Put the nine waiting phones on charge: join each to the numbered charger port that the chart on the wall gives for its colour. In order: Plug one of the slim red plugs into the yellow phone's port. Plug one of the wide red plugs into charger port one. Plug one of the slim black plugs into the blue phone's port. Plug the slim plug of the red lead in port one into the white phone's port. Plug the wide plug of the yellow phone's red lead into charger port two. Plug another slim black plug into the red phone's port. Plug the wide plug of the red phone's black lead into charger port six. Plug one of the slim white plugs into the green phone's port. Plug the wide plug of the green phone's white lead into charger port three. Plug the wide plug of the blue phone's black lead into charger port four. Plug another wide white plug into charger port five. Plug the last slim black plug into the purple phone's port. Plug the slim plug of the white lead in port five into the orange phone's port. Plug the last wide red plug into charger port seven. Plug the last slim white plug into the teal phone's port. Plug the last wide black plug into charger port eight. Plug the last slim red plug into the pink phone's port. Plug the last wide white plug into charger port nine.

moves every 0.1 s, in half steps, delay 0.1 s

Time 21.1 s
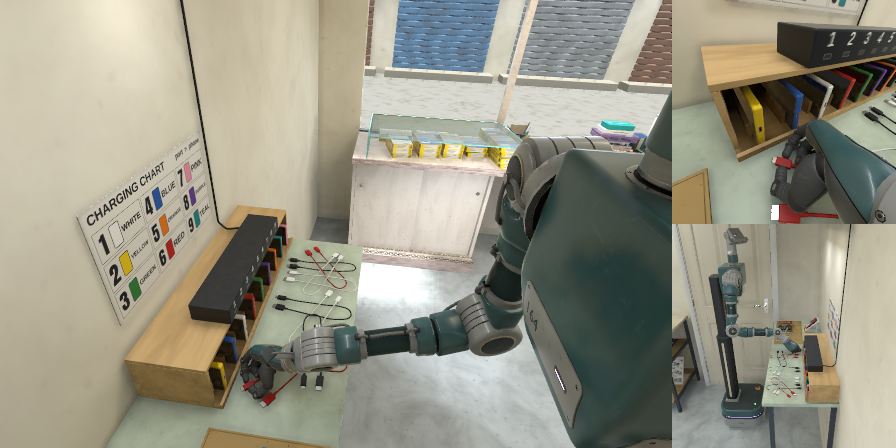C533 R458683371456585470443500582007t519531606i519560608m506545565r490542558l478541553e575629370

Ri499504500m500499507r500500504l501498503
Rt500501500l501498503
Rt500501500i499501499m500500504l500499503
Rr500500502l500499502
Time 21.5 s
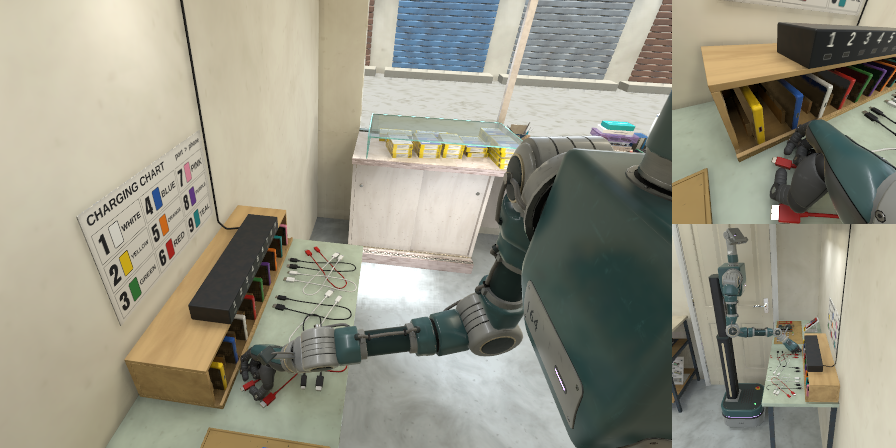C533 R458683371456585470443500582011t518529606i518566608m506544572r490542562l479539556e575629370

Ri499500500m500500502l500500502
Ri500499500r500500502
Rr500498502l500500502
Ri500499500r500499501
Rr500499501
hold
R503500498
R503504500499496498500
R503506500
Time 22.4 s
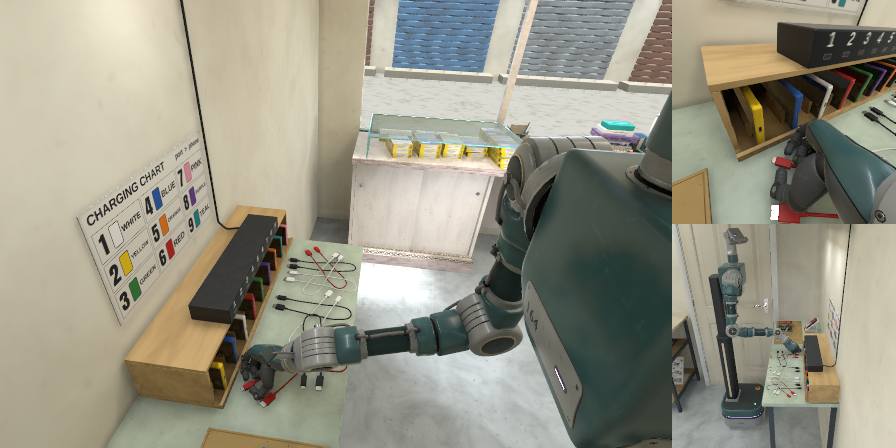C533 R458683371456585470443500582010t518529606i517565608m506544574r490540566l478539560e575629370

R503506500
Ri500500501
R504506499502500499500t499500500
Rt499499501
Rr500500501
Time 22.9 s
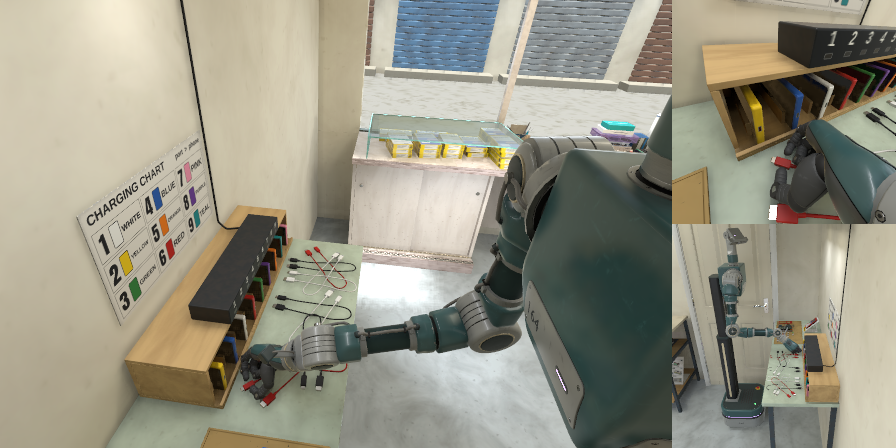C533 R458683371457585470442500581010t518529606i518564607m506544574r490540566l478539560e575629372

Rt499503501i500497501
Rt499504500i500496500
Ri500495500
Rt499503500i500495500
Rt499502500
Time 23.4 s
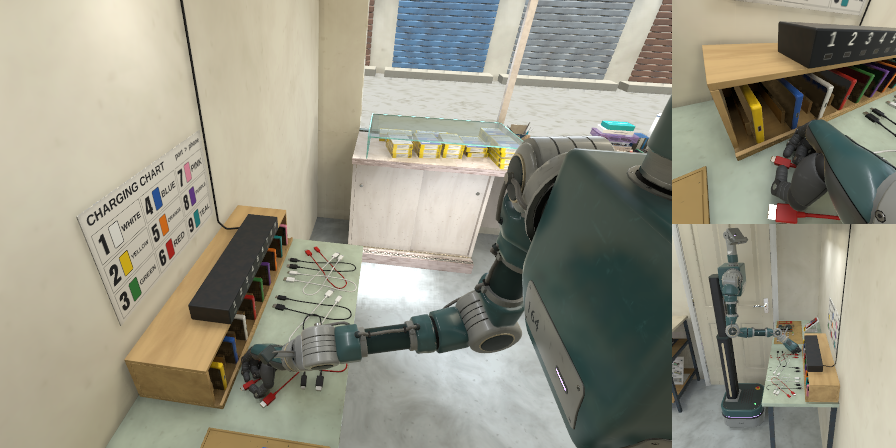C533 R458683371457585470442500581004t518532606i518560607m506544574r490540567l478539560e575629372

Rt499502500i500496500
Rt499499499i500499499r500500499
R503504498t500502498i501497498m500500498r500500497l501501498
R503496498t500506497i501494497m500500497
R503488498m500500497r500500497l501501497
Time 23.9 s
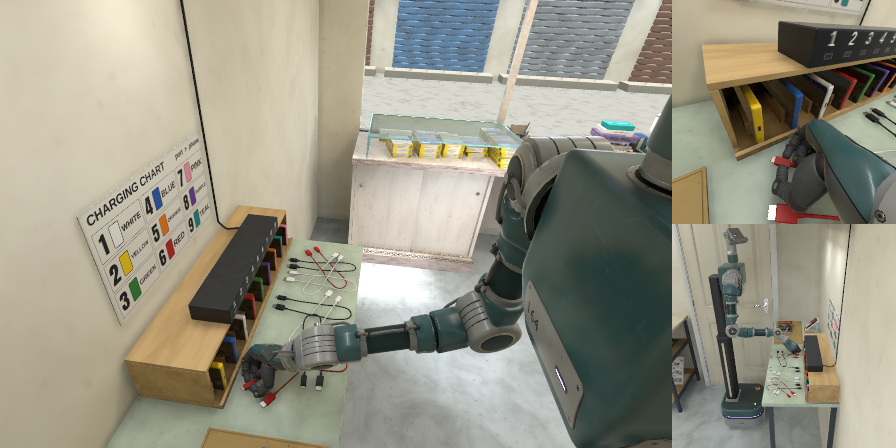C533 R458683371457585470442500581003t518533605i519558607m506544574r490540565l479539559e575629372

R503480498t500505499i501494498m500500497r500500497
R503476498t500502500i501496499m500500497r500500497l500500498
R502474496m500500497r500500497l500500498
R500476497t500502499i500497498m500500497r500500497l500500498
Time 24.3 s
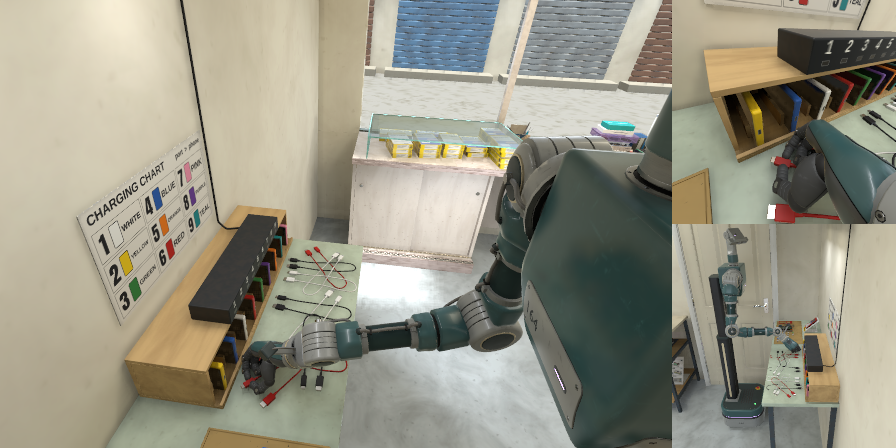C533 R459680371458585470442500581002t518534606i519558608m506544570r490540562l479540556e576629372

Rm500500497r500501498l500501498
hold
hold
Rm500501499r499501499
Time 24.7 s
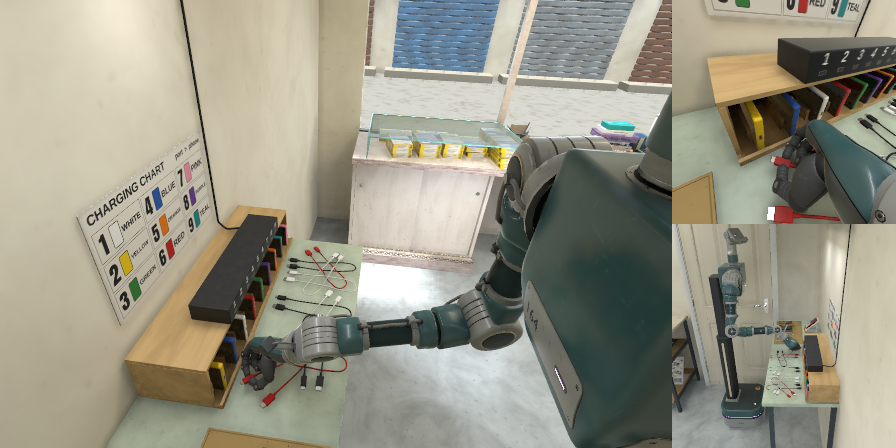C533 R458677371458585470442500581002t518534606i518558608m507544566r490541559l479541553e576629373

hold
R503494498499500498500
R506486498492506493500
R509478495484512487500
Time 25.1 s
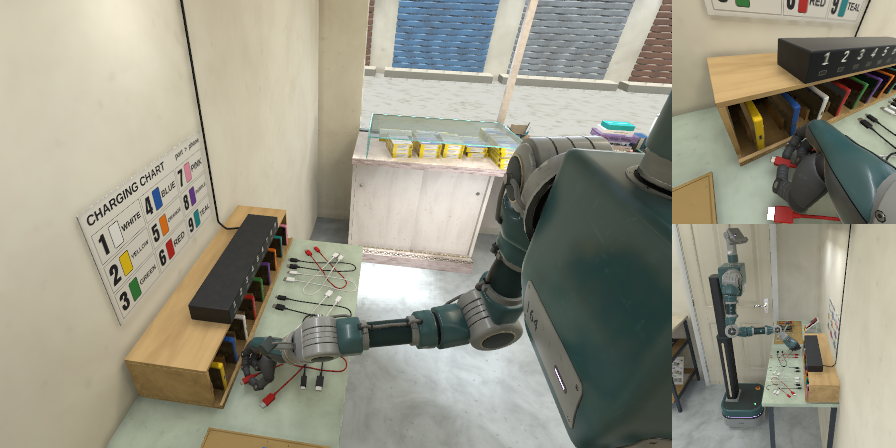C533 R459677371458585469442501581002t518534606i518558608m507545565r490542558l478541553e576629373

R509476495475520479500
R508478494468526472500
R508480494461530470500t501503499i501496498r500501499l500500499e458502492
R508484494456532471500t501504498i501495497m500500499l500501498
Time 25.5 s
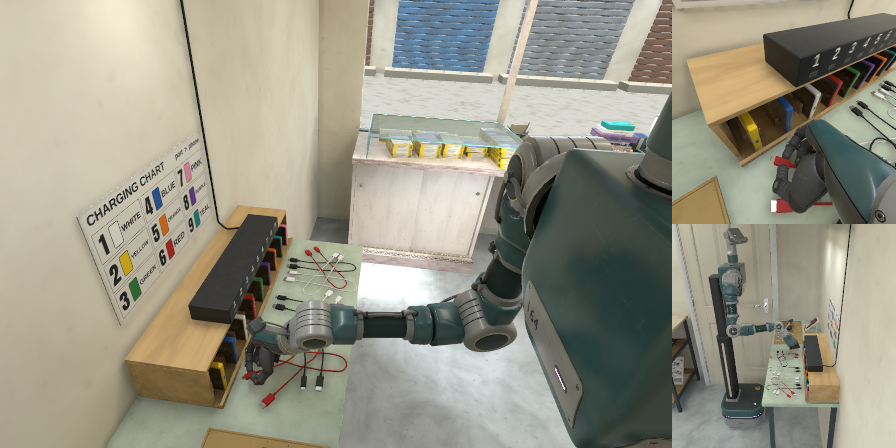C533 R460673370465585461454521586002t518534606i518558608m507545565r490542558l478541553e573629372

R508486497454532470500t501505498i501494497r500501498e459496510
R508490494452532472500m500500498e461496515
R506490498453532476500t500506497i501493496e468496508
R506494495451532480500e476496509
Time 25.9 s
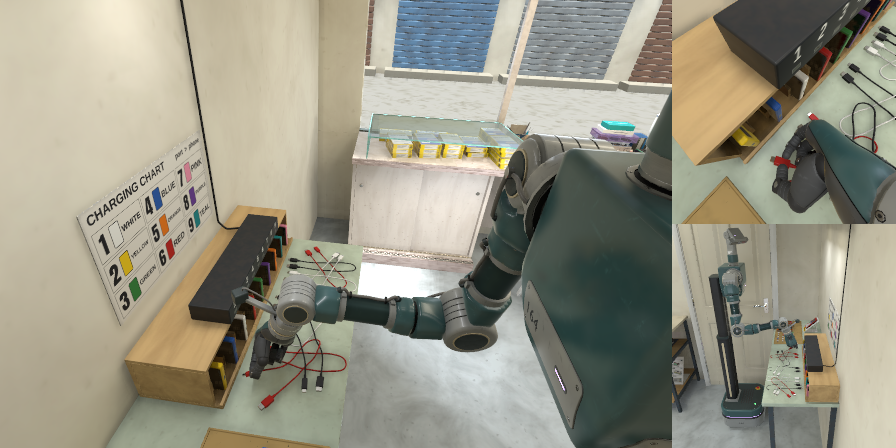C533 R462670369470576442481555581002t518534606i518557608m507545564r490543556l478542551e565629372

R505494493448532483500t500504498i501496497e483496511
R505496496448532485500t501502499i501497498e486498501
R503498495447532488500m500500501e494498502
R501500492447532491500m500500502r500500501l501499501e500498503
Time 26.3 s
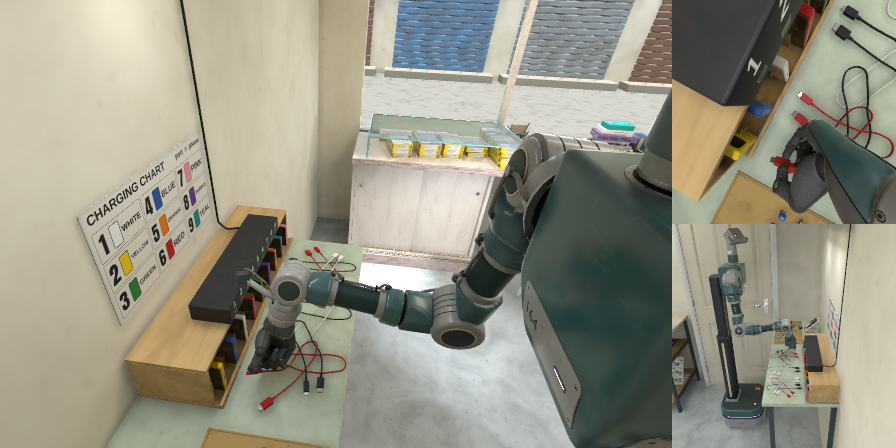C533 R462668367463555426506582558002t518534606i519558607m507545563r490543556l478542551e561628373

R497502492448532495500t499503499i500496499e507498512
R494506492450530499500e508500504
R492508493457526501500t500503499e505500503
R487508493466522502500i501495498e499498506
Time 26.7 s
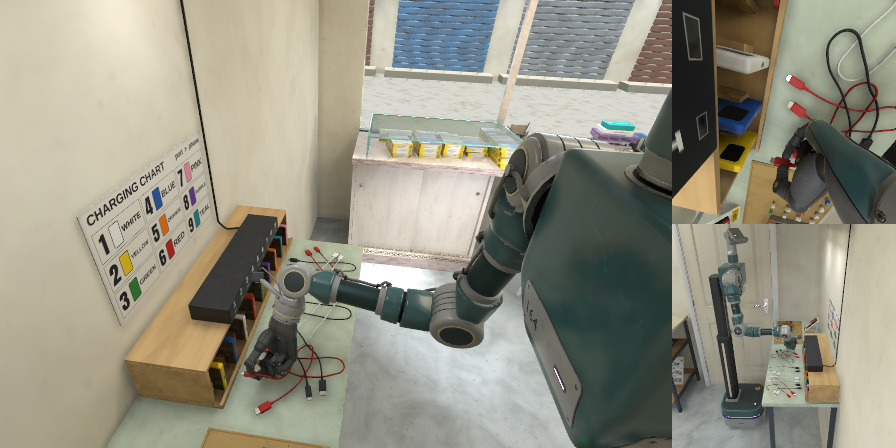C533 R461668366447528420519596522002t517534606i518558608m507545565r490543557l479541552e562628374

R479510493477514500500e488498507
R478510497487508500500
R485506497
hold
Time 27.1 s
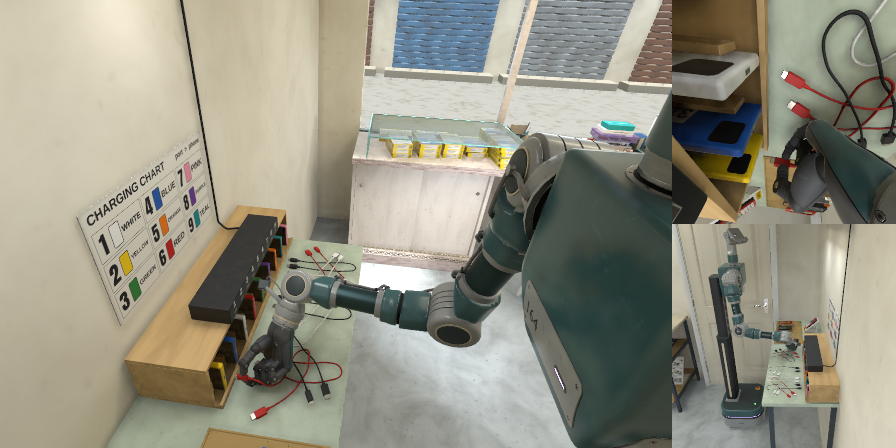C533 R457669365438514423520598501002t517534606i519557608m507545565r490543557l479541552e560628374

hold
hold
R502498499
hold
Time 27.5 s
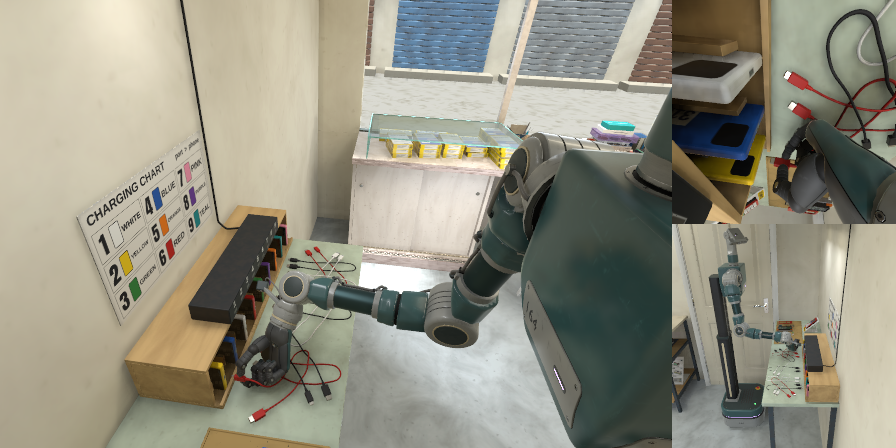C533 R456670365438513423520598501002t517534606i519557608m507545565r490543557l479541552e560628374

hold
R503498500
hold
hold
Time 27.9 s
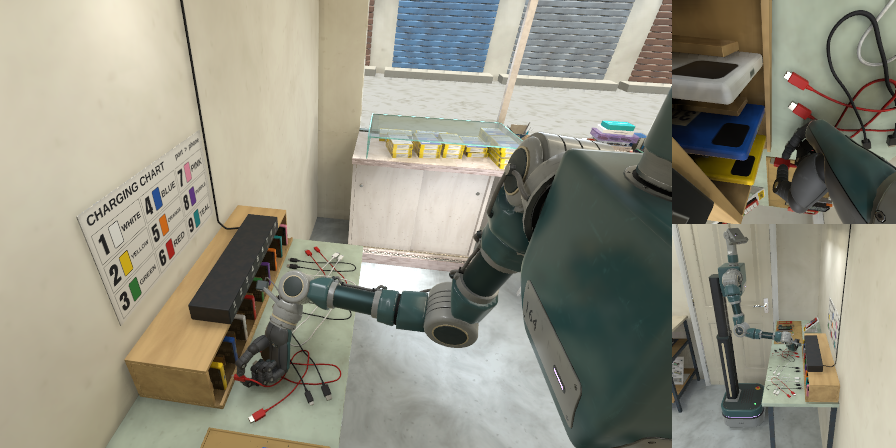C533 R456669365438513423520598501002t517534606i519557608m507545565r490543557l479541552e559628374

hold
R493504495500500503500t501504498
R485506494t501505498i501494497
R482504494m500500499r500500499l500501499
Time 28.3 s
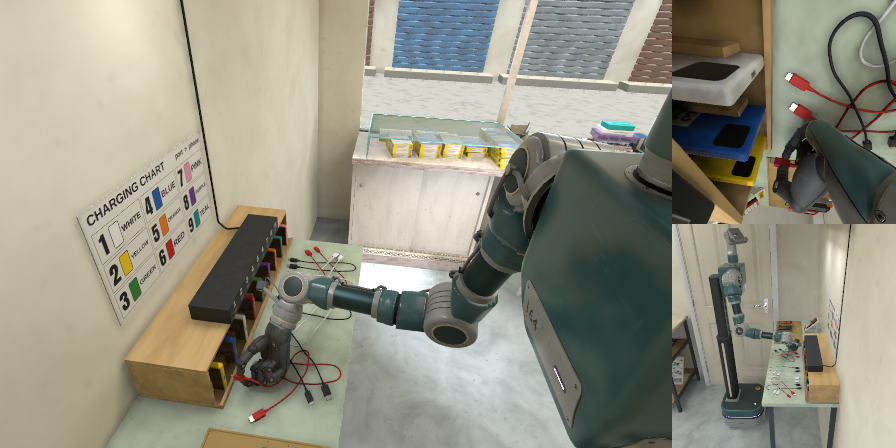C533 R455670365438513423519598501002t518534606i519557608m507545565r490543557l479541552e559628374

R486500498
R492500499
R494500499m500500499
R494498499
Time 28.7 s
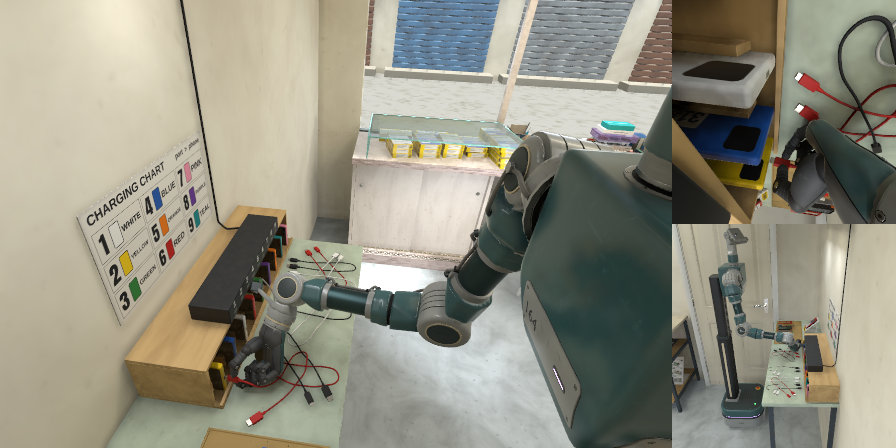C533 R452671365438512423519598501002t518534606i518557608m507545564r490542557l478542551e556628374

hold
R496496501
R494496502t500506498r500501499
Rt500507497i501493496
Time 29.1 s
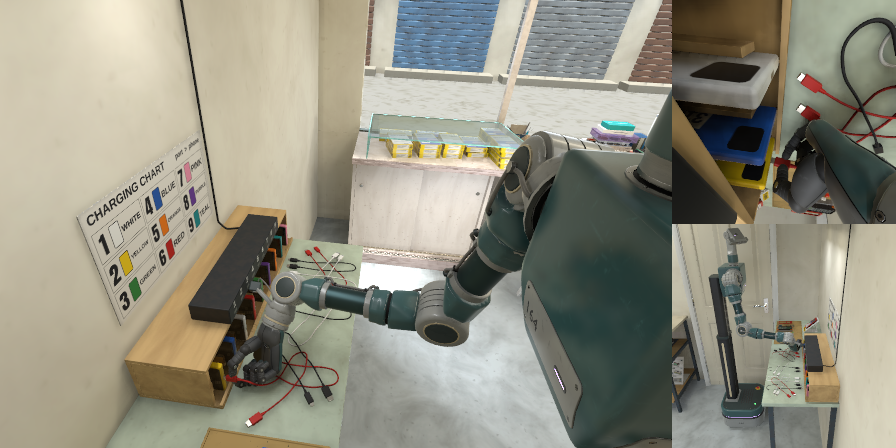C533 R451670365438512423519598501002t518534606i518557608m507545563r490543557l478542551e555627374

Rt501508497i502492496
Rt502509496i502491495
Rt502510495i502490494
Rt502511495i502489494
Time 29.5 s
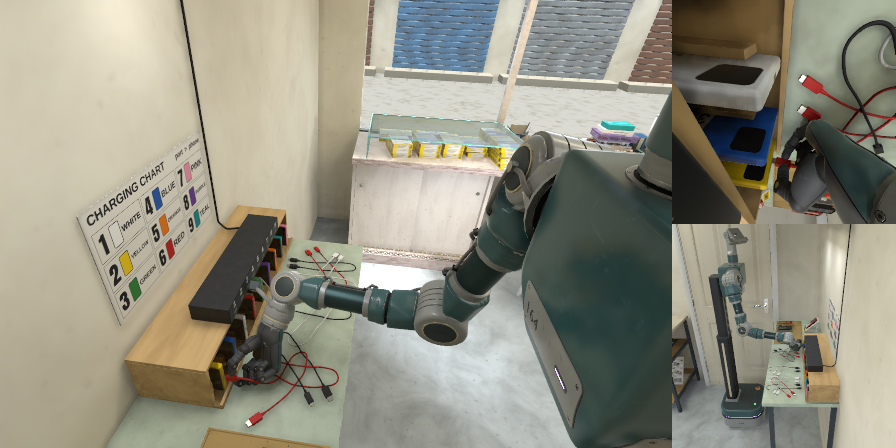C533 R451670366438513423519598501002t517534606i519557608m507545563r490543556l478542551e554627374

hold
hold
hold
hold
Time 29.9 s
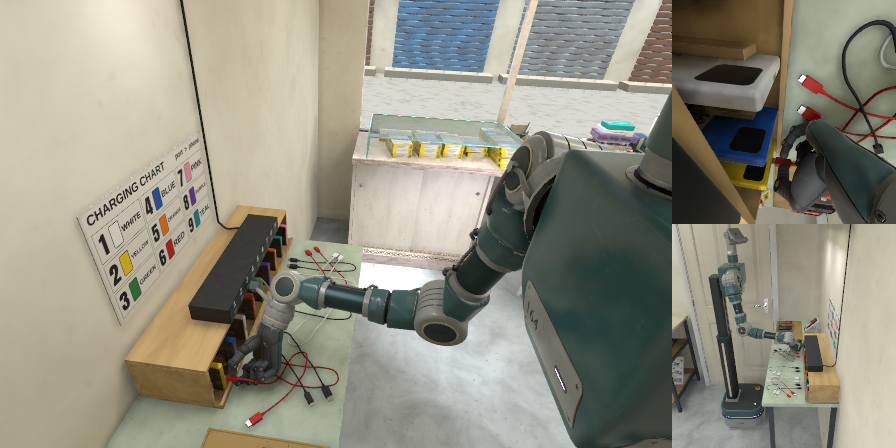C533 R451670366438513423519598501001t517535606i522557609m507545563r490543556l478542551e554627374

R493496498t502512493i499487492
R486496498t503518489i500482487
R483498498t504519488i502480486
R482496499
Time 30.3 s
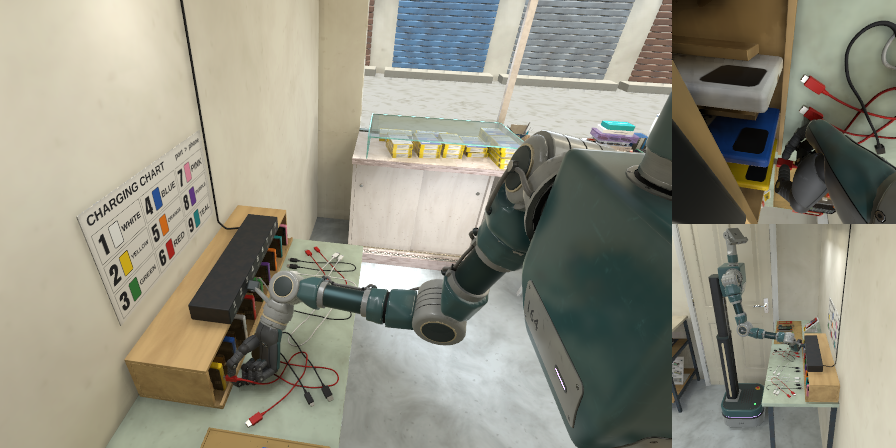C533 R450670366438513423519598501001t515535606i518558609m507545563r490543556l478542551e553627374

R484494500501502502500
hold
hold
R496496498t504515492i503484490
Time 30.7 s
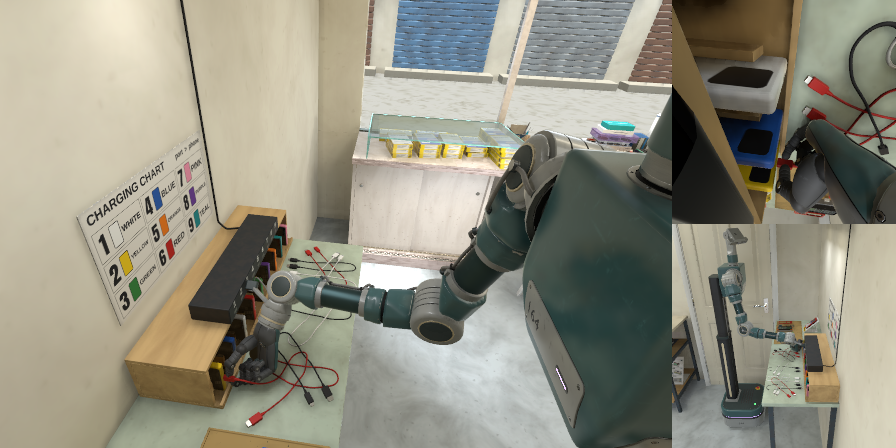C533 R449670366437513423519598501001t515535606i518558609m507545563r490543556l478542551e552627374

R500498497t501505497i501494497
R503498495t500499500i500501500
R509496493t500498500
R517494489t500497500i500502500
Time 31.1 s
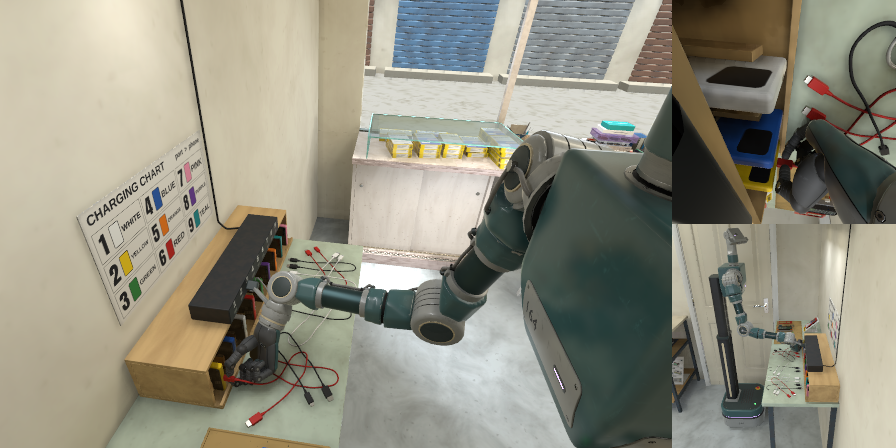C533 R449670366437513423519598501002t515535606i519558609m507545563r490543556l478542551e553627374

R524494489t500497501i500503500
R525496490t500498500i499503499
R523498494t500499500
R515500496t500501500
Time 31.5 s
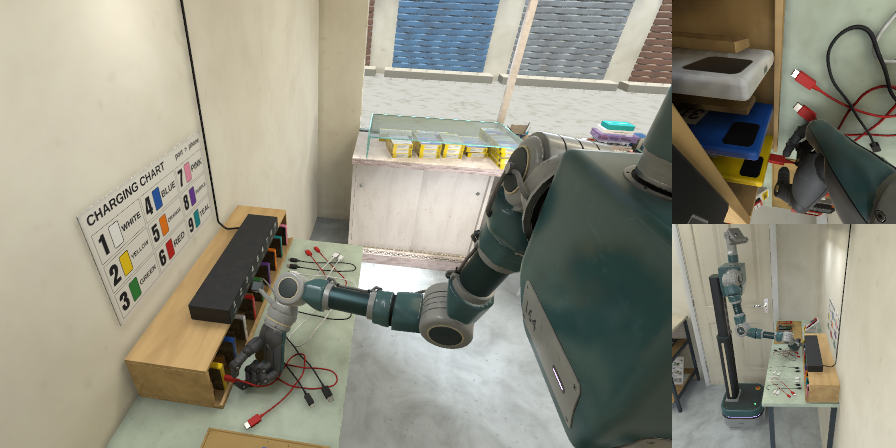C533 R453670364437513423519598501007t515532606i518562609m507545563r490543556l478542551e557628373

Rt501500500i500501500m500499504r500499502l500499501
R502498499l500500502
Rt501500500r500499503l500500502
Ri500501500r500499504l500500502
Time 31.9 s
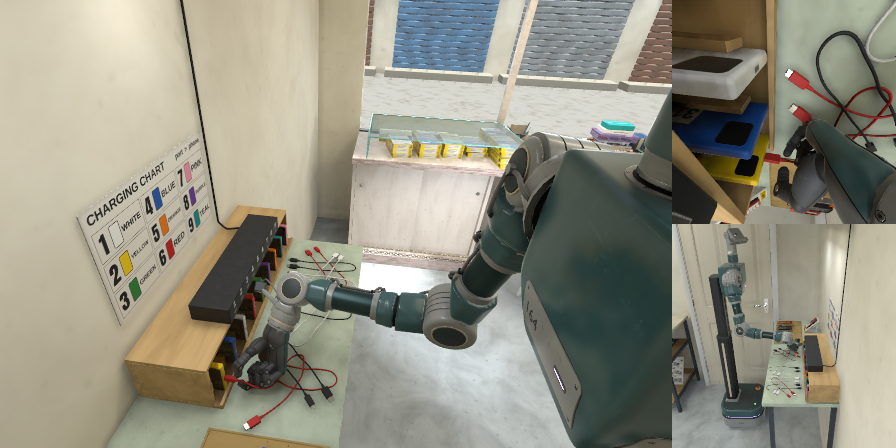C533 R454670364437513423519598501006t515532606i518563608m507544567r490542558l478541552e559628373

R505500503m500500501r500499504
R509498511
R515496522r500500501l501499500
R520490528503500500500i500501500r500500499l501499500
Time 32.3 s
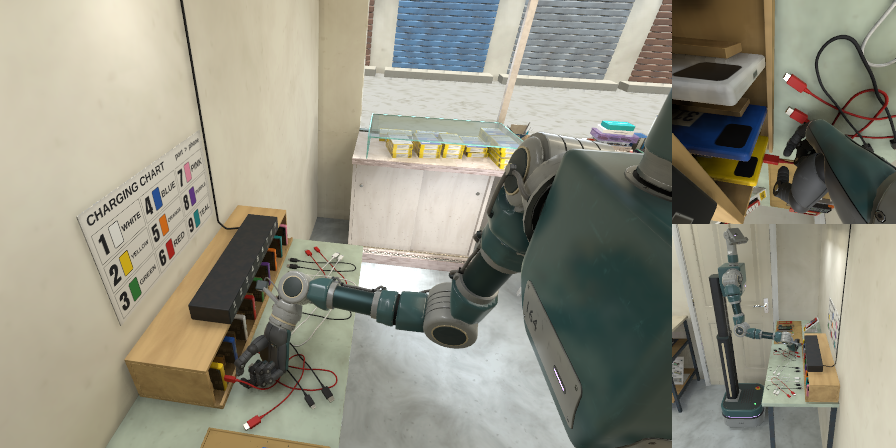C533 R455670366437513423519598501007t516532606i518563608m507544568r490541562l478541554e559628374

R527484524512506498500t501499500i500499500m500500502r500499500l501499502
R534478517522512498500i500499500m500500504r500500502l501499503
R534480511534520498500m500500505r500500502l500498503
R530486512546528500500t501500500r500500502l500499502
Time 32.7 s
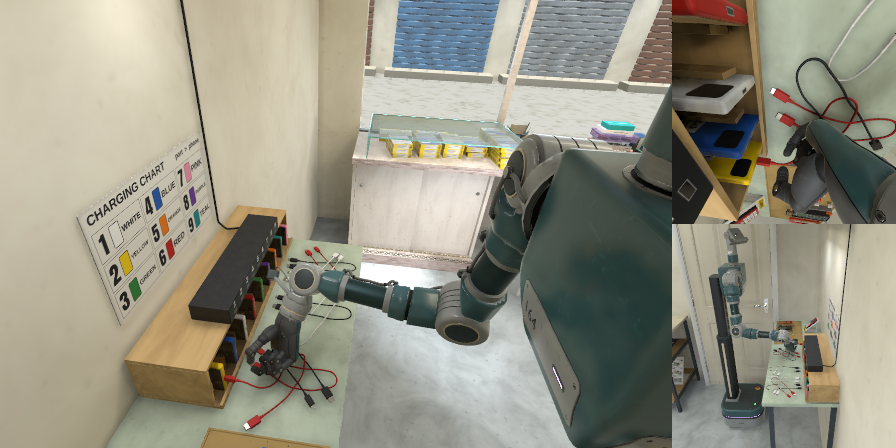C533 R461667371433521429520597510007t516531606i518563608m507543571r490541563l479540556e565628375

R523492513550530499500r500500502l500500502
R518494513552528497500m500500501e539502482
R513496513550526496500m500500501r500500502e525498496
R510500510551524493500l500500501e512500493
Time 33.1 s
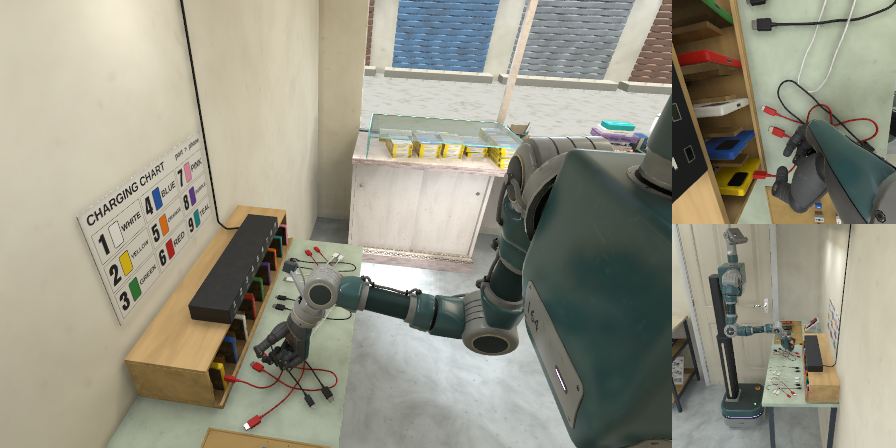C533 R465666375422543454527588539007t517531606i518563608m507543573r490541565l479539559e576629371

R506500508549522491500e495500497
R505502506548522487500e482504494
R505502509550524483500e468506482
R503506510551526480500e455508466
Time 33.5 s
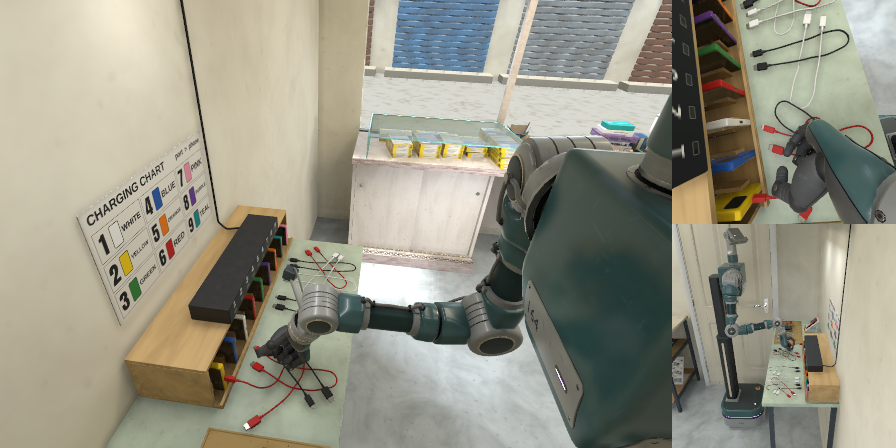C533 R466667379421560485540568561007t517531606i518563608m507543574r490541566l478539559e576629370

R502508512550526473500e441506465
R500510513546526468500e428502470
R498514517543522461500
R497518518536516456500e418492473
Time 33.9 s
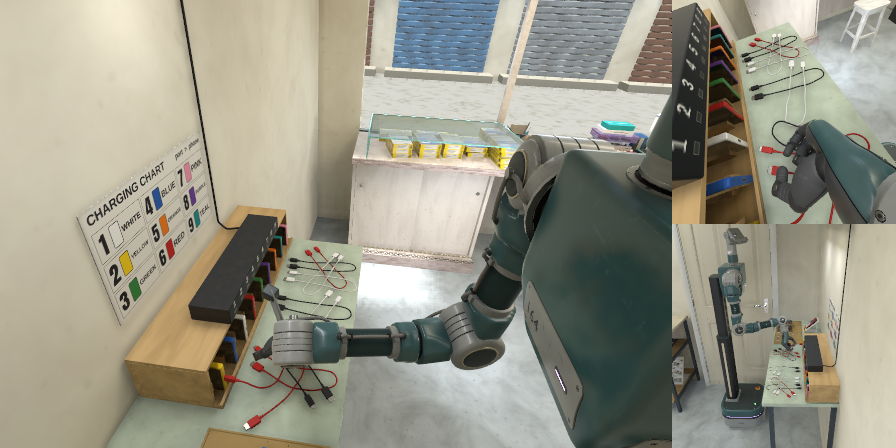C533 R466669383434573520562536570007t517531606i518563608m507543574r490541566l478539559e565630364

R494520518529510456500e423490477
R494520515520506461500
R494524515510502471500
R496524514501500482500
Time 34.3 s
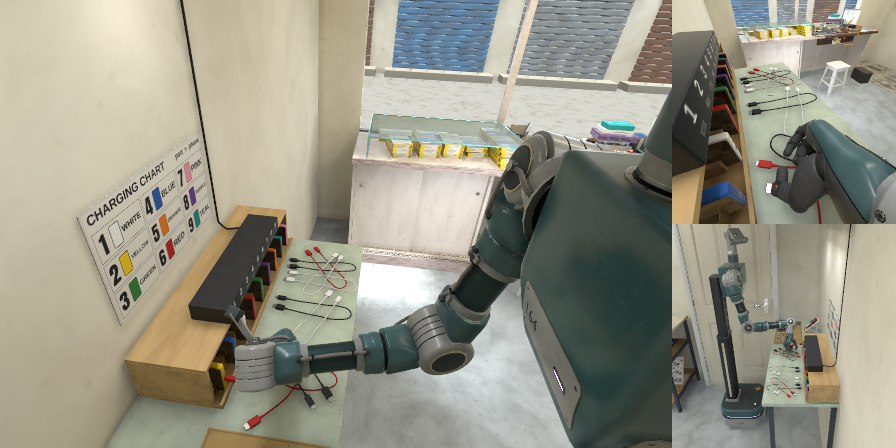C533 R466674387459583538572504569007t517531606i518563608m507543574r490541566l478539559e550629360

R499516508498500491500
hold
hold
hold
hold
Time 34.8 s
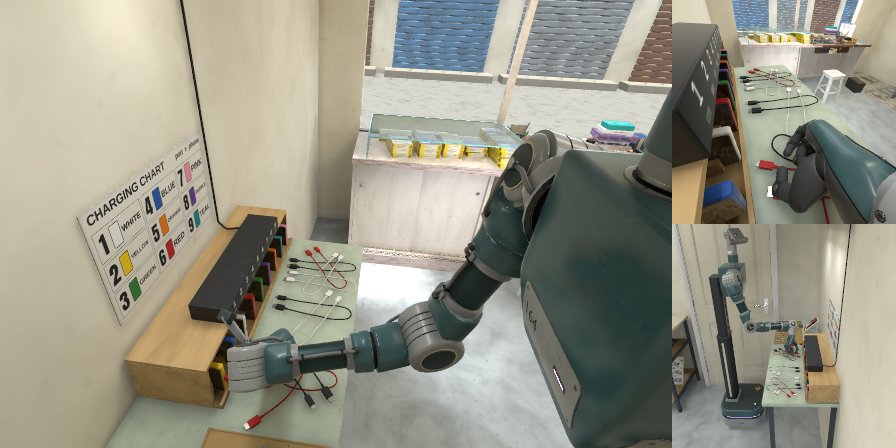C533 R465677389464585538572500569007t517531606i518563608m507543574r490541566l478539559e546627360

R494506505500492500500t500497500i500502499
R489512512500484500500
R485516517501478502500
R484516518501480502500
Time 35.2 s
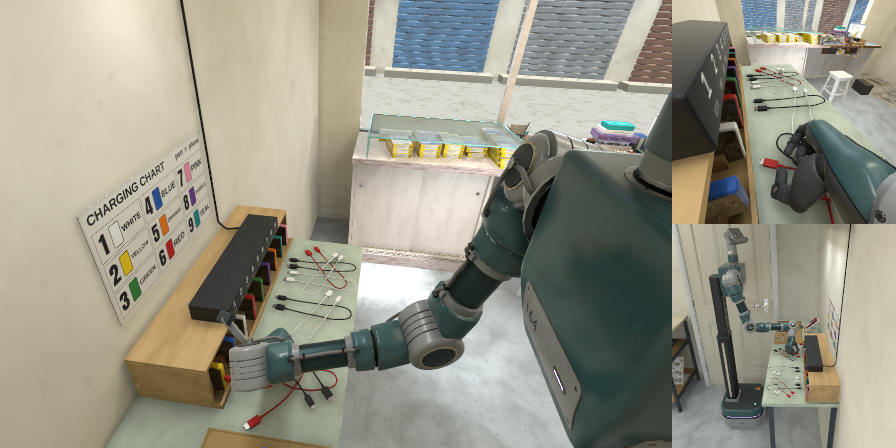C533 R464679391461585535567500574010t517529606i518565607m507543574r490541566l478539559e546627361

R486518514500486500500
R489518509
R494518502
R500514500
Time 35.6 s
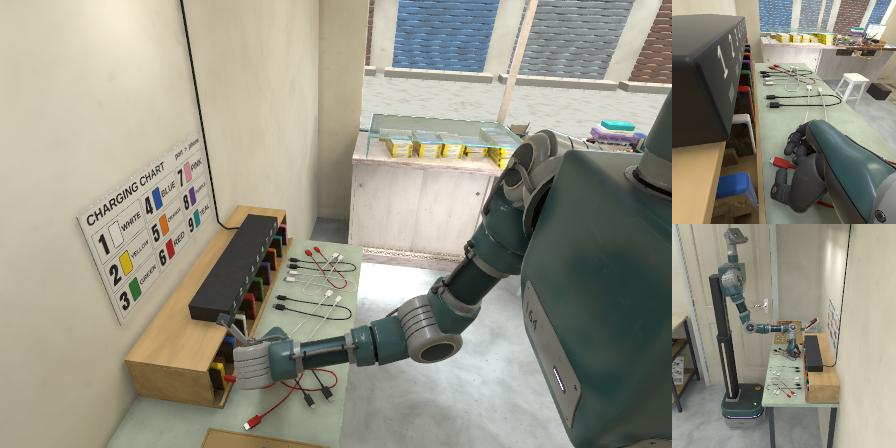C533 R460682394459585532561500580011t517529606i518565607m507543574r490541566l478539559e546627364

hold
hold
Rt499500501i499500501l501500500
R503508498r500499500
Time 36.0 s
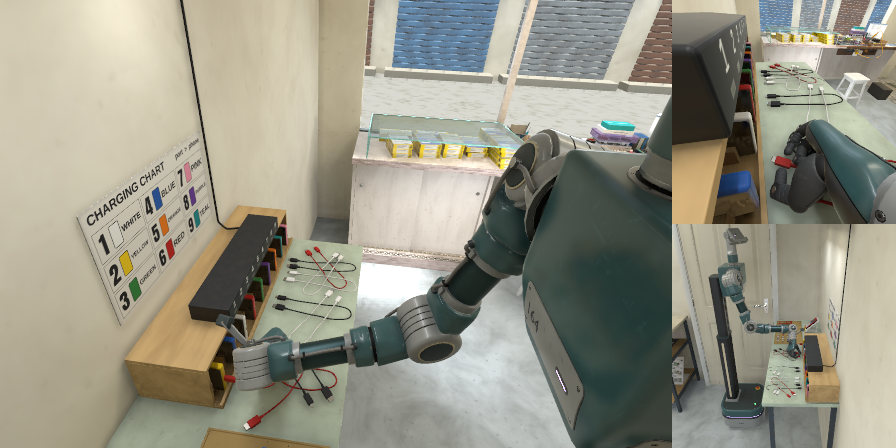C533 R460683394458585532560500580010t518529606i518565607m507543574r490541566l479539559e545627364

Rt499502501i500498501
Rt499505501i500496501
Rt499505500
Ri500495500
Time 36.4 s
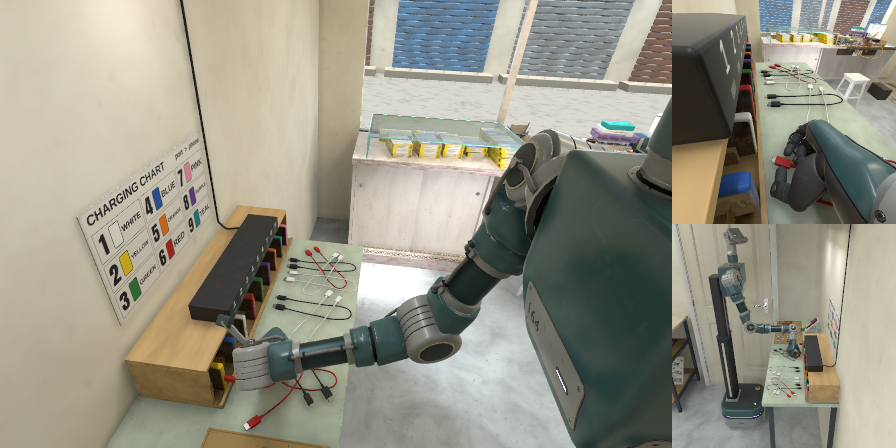C533 R460683394458585532560500580007t518531607i518563608m507543574r490540566l479539559e545627364

Rt499502500i500495500
Rr500501500
Rt499502500i500496500
Rt499500499i500498499
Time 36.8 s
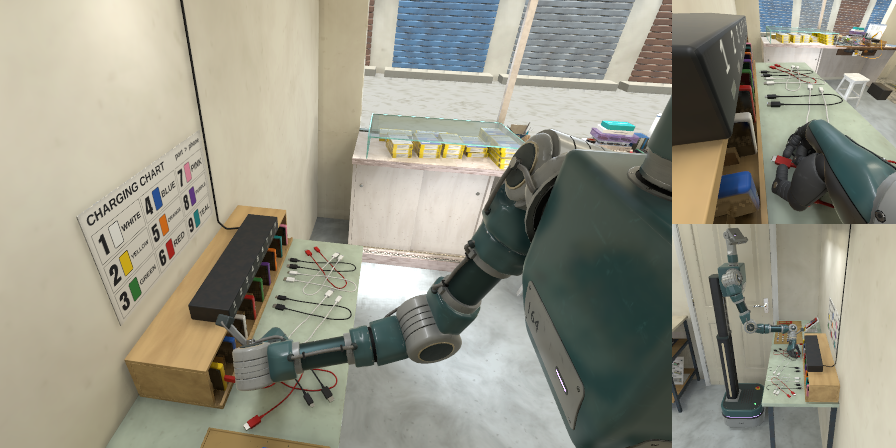C533 R460683394458585532560500580003t518534606i518559608m507543574r490540566l479539559e545627364

R503508498t500503498i501495498m500500498r500500498l500500498
R503502498t500507497i501492497m500500497r500500497
R502492496m500500497l500500497
R502484496m500500497r500500497
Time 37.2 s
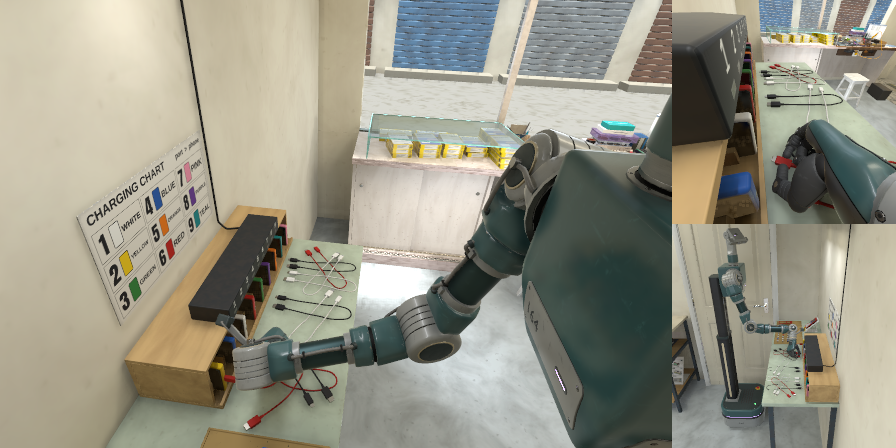C533 R460683394459585532560500580001t518534606i518558607m507544571r490540564l479539558e545627364

R502478496m500500497r500500497l501501497
R503474498t500504498i501495498m500500497
R503474498i501496498m500500497r500500497l500501498
Rt500504499m500500497l500501498
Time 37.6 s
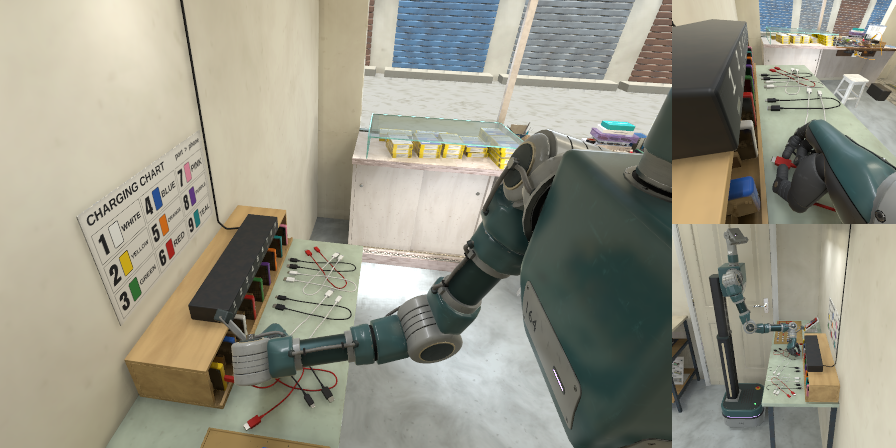C533 R460679393458585532560500580001t518534606i518558608m507544568r491540561l479540554e546627364

R502494499m500501498r499501498
Rl500501499
hold
hold
R503486513501490502500
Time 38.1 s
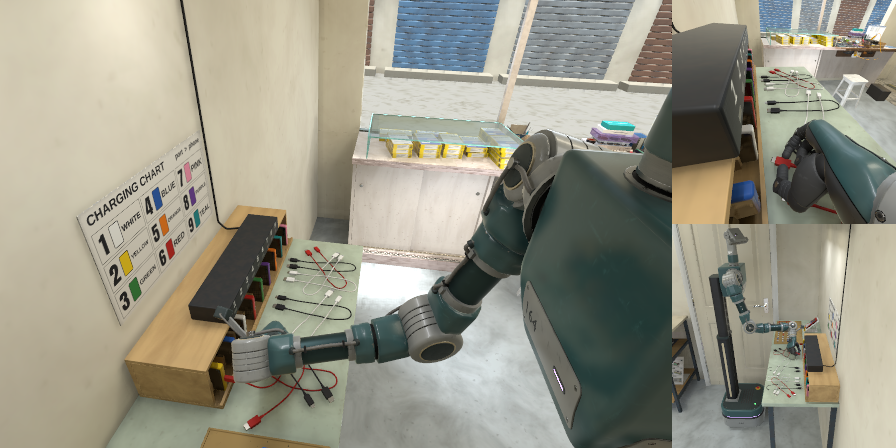C533 R460677394459585532561500580002t518534606i519558608m507544565r490541558l479541552e546627364

R506476531501478502500e533500548
R514480553500464500500
R518494568500456500500
R517508573500452500500t500504498r500501500
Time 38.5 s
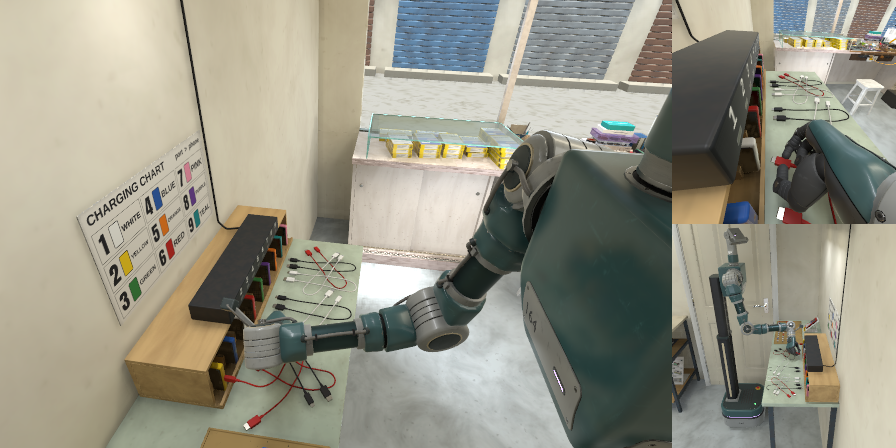C533 R461674399454585526549500587002t518534606i519558608m507545565r490541558l479541552e553627372

R515516567500454500500
R511526553500462500500t501505498i501495498m500500499r500501499
R507530538498472501500t501506497i501494497m500500498r500501498l500500499e527480547
R505528522498484501500i501493497e512488528
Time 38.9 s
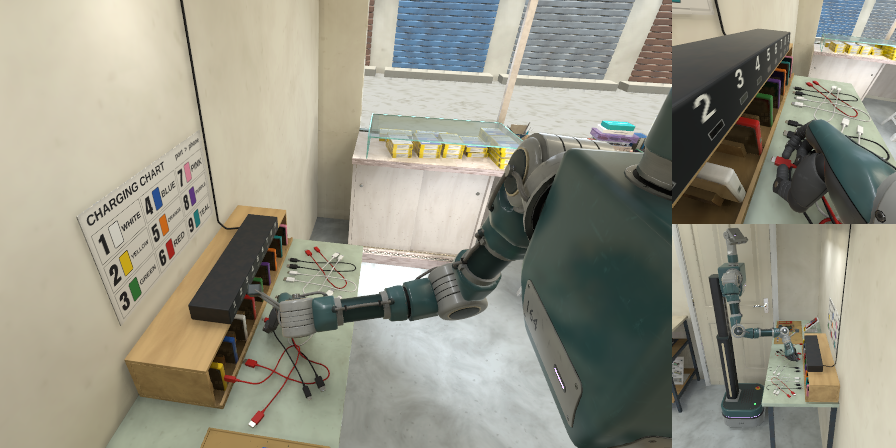C533 R464677413449585511520500598002t518534606i519558608m507545565r490542558l479541552e565624387

R503520510501494502500t500507496i501493496e504494512
R504512502t500507497r500501499
Rt500504498i501496498
Rr500500501
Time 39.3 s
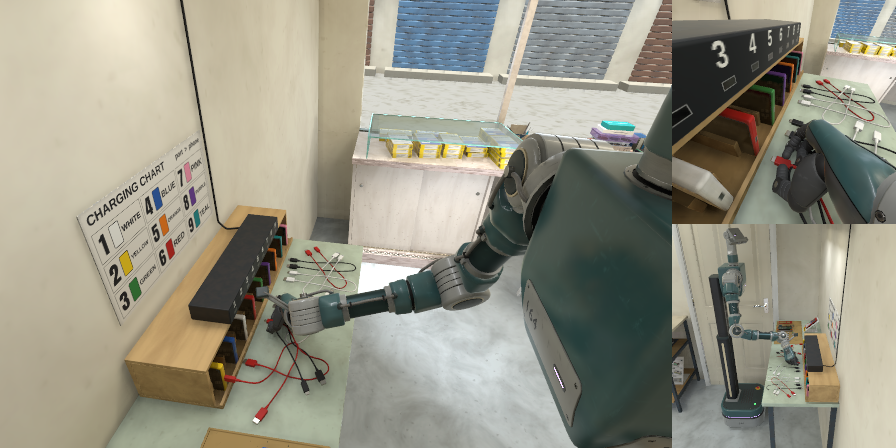C533 R464682416448585507513500599002t518534606i518557608m507544563r490543556l478541551e567622391

Rm500500501
Rl500500501
Rt500502499i500499499m500500503r500499502
Rt500497501i499504499m500500506r500498504l501498505
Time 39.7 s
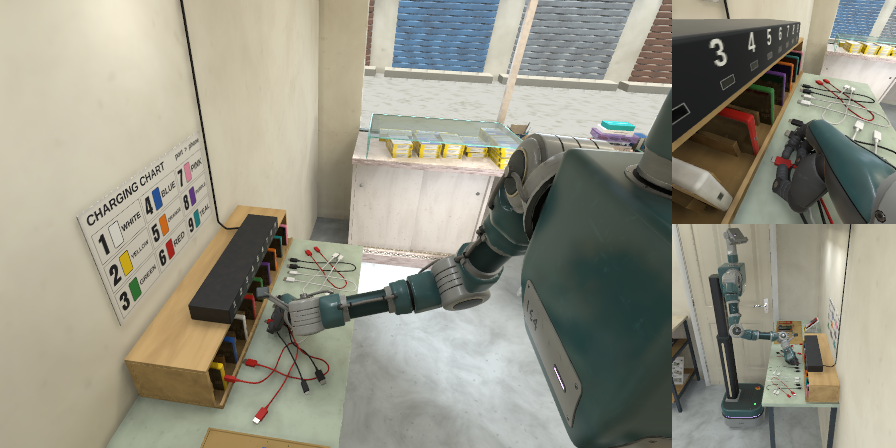C533 R464682416448585507513500599002t518534606i519557608m507544564r490543557l478541552e567622390

Rt500495501i499507499m500500506r500498507l501497505
Rt499495501i499507500m499500506l501499505
Rt499497499m499499505r500500504l500500504
Ri500501500r500500502l500500502
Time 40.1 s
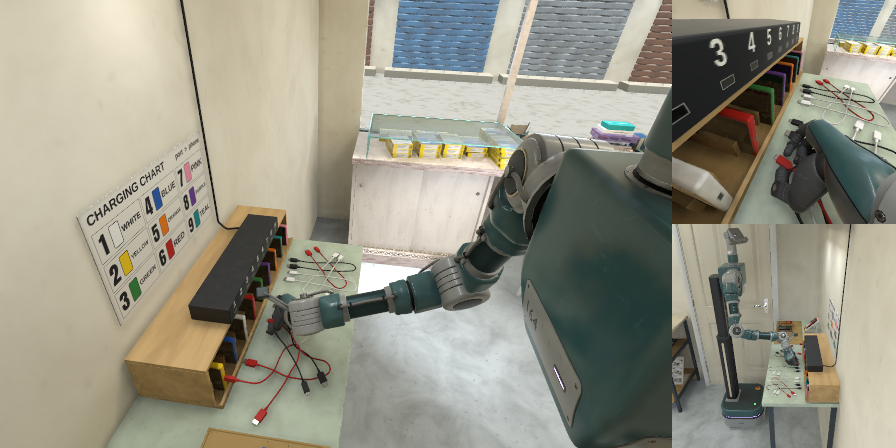C533 R464682416448585507513500599009t518530607i518564607m506544571r490540564l479539557e567622390

R502496499l500500501
R503490498
R508480497
R511472491
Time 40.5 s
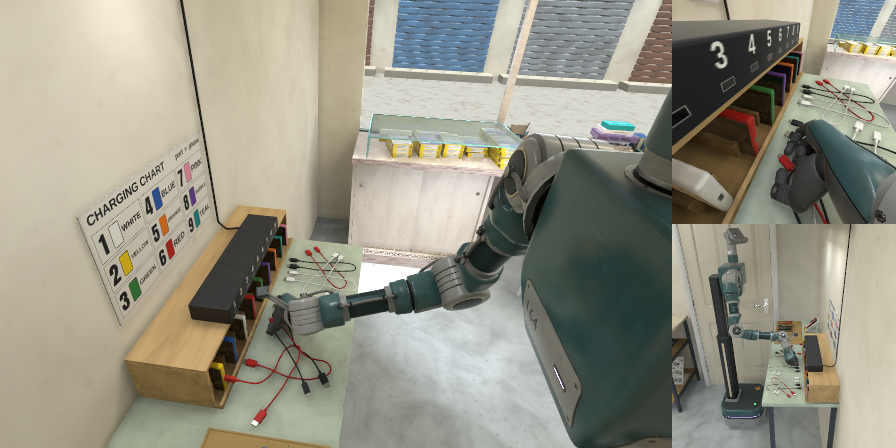C533 R464682416448585507513500599010t517529606i518565608m506543574r490540566l479539559e567622391

R514468469500504500500
R510468439499510498500
R501474402499514498500e482522448
R491480382502518499500e465526431
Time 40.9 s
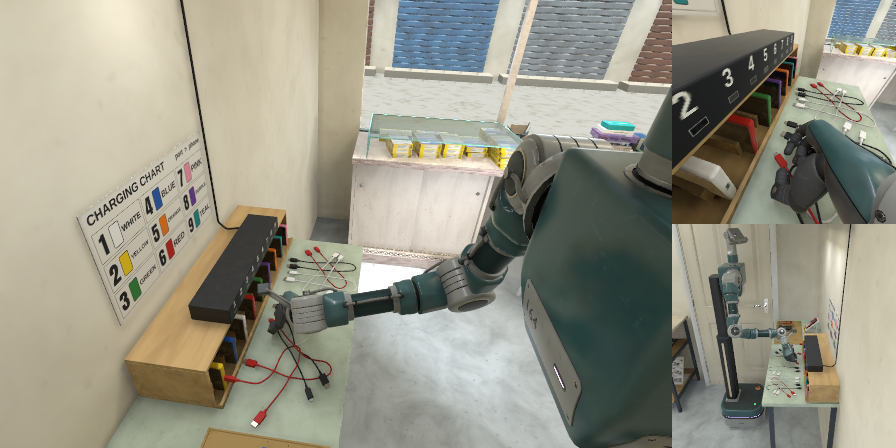C533 R466676410448585508516500599010t517529606i518565608m506543574r490540566l479539559e569623389

R484490387502518499500e457524427
R479502407500514497500e456518432
R481516438499510498500e463508450
R485524461
